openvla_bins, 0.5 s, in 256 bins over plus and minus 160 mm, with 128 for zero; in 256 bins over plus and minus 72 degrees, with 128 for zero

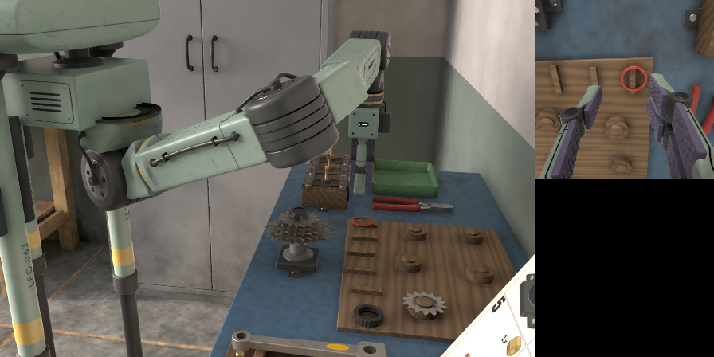R 179 3 1049, -1 94 33, 21 -32 92, 49. Base. Camera 459, 0 -94 -34

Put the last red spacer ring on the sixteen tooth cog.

136 165 150 128 125 127 103 128 128 128
